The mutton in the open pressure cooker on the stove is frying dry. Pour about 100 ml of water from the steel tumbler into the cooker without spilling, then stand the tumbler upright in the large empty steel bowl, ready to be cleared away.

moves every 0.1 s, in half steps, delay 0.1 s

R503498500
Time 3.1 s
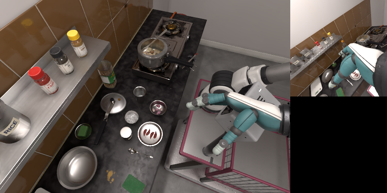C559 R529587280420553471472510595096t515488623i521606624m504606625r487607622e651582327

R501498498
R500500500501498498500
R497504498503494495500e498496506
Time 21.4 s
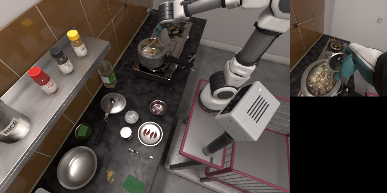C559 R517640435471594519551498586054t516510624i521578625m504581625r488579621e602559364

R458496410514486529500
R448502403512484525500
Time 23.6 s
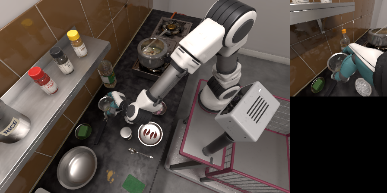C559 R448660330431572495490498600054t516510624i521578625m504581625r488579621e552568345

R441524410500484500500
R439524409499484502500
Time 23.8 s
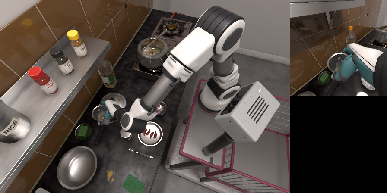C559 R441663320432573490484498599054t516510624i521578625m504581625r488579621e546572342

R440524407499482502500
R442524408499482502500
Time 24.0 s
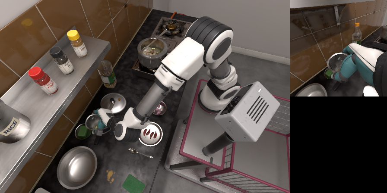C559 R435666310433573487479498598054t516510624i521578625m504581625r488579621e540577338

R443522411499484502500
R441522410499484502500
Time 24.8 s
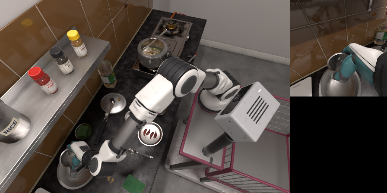C559 R412676277437573473459499591054t516510624i521578625m504581625r488579621e521598323

R503494500
hold
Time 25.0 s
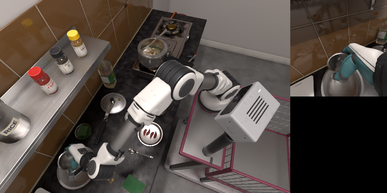C559 R411677275437573472458499591054t516510624i521578625m504581625r488579621e520599323

hold
hold
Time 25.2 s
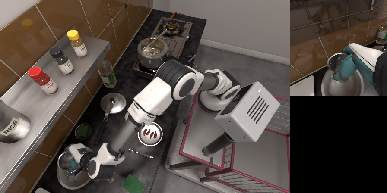C559 R411677275437572472458499591054t516510624i521578625m504581625r488579621e520599323

R502496504
R504494505502498501500
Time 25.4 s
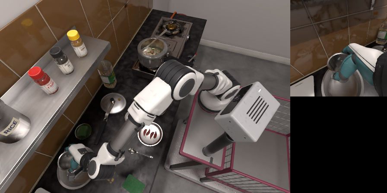C559 R411677275437572472458499591054t516510624i521578625m504581625r488579621e520599323

R504494505
R503494502500500500500
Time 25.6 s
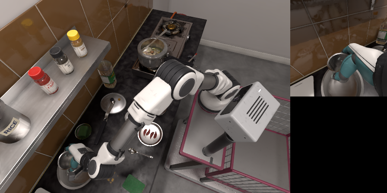C559 R411677276437572472458498591054t516510624i521578625m504581625r488579621e520599323

hold
hold
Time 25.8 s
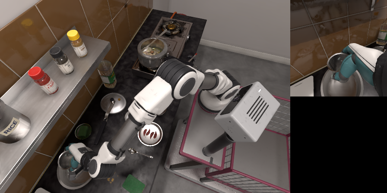C559 R411677276437572472458498590054t516510624i521578625m504581625r488579621e520599323

hold
hold
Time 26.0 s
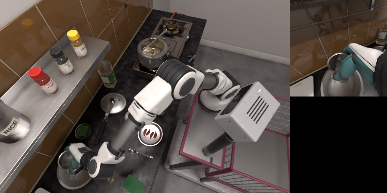C559 R411677276437572472458498591054t516510624i521578625m504581625r488579621e520599323

R496516495
R490536490
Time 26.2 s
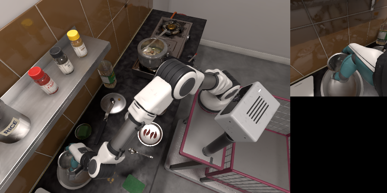C559 R411677276437572472458498591054t516510624i521578625m504581625r488579621e520599323

R488554489
R490558490
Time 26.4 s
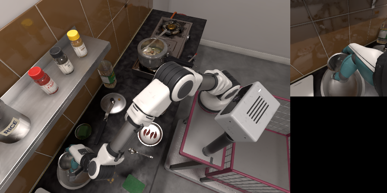C559 R410681275437573472458498591054t516510624i521578625m504581625r488579621e518602322

R493558493
R496552495
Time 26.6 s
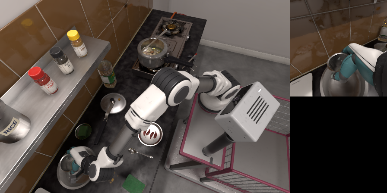C559 R408687274437573472458498591054t516510624i521578625m504581625r488579621e516606320

R500544497
R501538498
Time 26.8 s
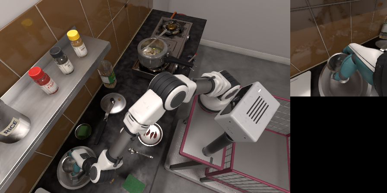C559 R408693273437572472458498591054t516510624i521578625m504581625r488579621e514609318

R503524500
R503516502
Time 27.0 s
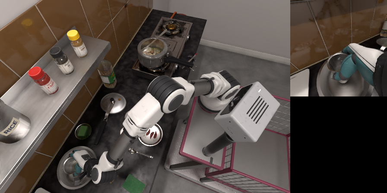C559 R407698273437572472458498591054t516510624i521578625m504581625r488579621e513612317

hold
R502498501
